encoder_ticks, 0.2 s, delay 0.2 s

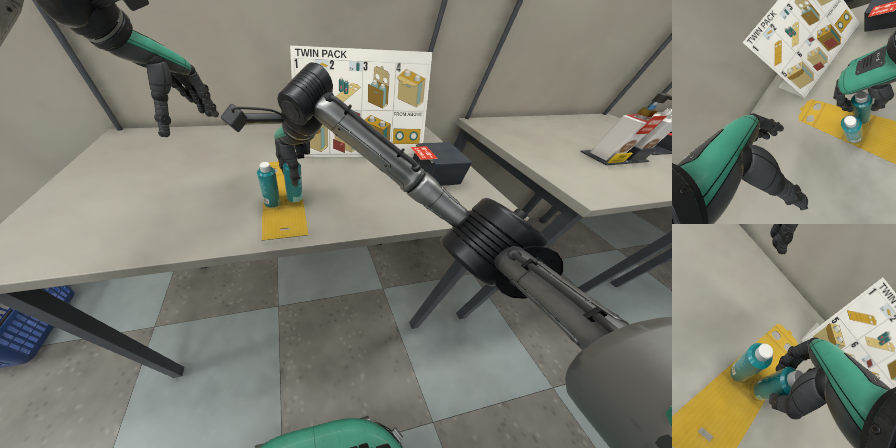R joints 80 16 -52 86 36 -88 37, 644 -16 80, 2 -2 -100, 98 21 1, 31, tips 15 20 124, 24 65 125, 7 67 126, -10 43 56, -22 41 51. L joints 94 27 -41 68 63 -91 -1, 678 161 193, -5 0 -100, -87 50 4, 96, tips 15 12 123, 21 -106 124, 4 -106 125, -13 -107 122, -28 -104 102. Torso joints 155. Base. Head -12 32. Camera 193 -18 374, 68 -17 -72, -19 -98 5
2956,2233,1458,3030,2457,1048,2467,31,15,20,124,24,65,125,7,67,126,-10,43,56,-22,41,51,3114,2350,1578,2825,2761,1015,2041,96,15,12,123,21,-106,124,4,-106,125,-13,-107,122,-28,-104,102,155,0,0,2048,1917,2413

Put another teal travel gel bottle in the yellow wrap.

2945,2232,1452,3036,2449,1054,2474,17,17,48,116,22,55,122,6,52,119,-10,43,56,-21,41,51,3114,2350,1578,2825,2761,1015,2041,96,15,12,123,21,-106,124,4,-106,125,-13,-107,122,-28,-104,102,155,0,0,2048,1917,2413
